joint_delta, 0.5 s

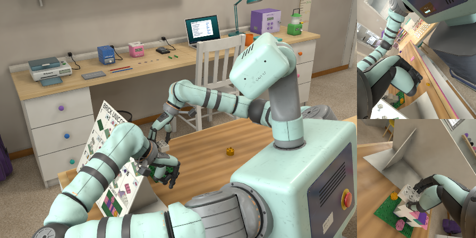R joints 72 46 -38 81 113 -88 -4, 604 -119 146, 0 1 -100, 34 94 1, 28, tips 13 19 104, 20 60 105, 6 60 105. L joints 70 65 -37 131 137 -87 -1, 349 99 211, -1 -3 -100, 26 97 -3, 0, tips 18 -37 67, 15 -40 105, 5 -37 63. Torso joints 174. Base. Camera -204 643 797, 61 -65 -45, -74 -67 -4

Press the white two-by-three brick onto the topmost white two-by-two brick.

R493494498492496504492485t501507499i500497499m499498500 L500500500499500500500500t501500500i500500501m500500500 B500500500
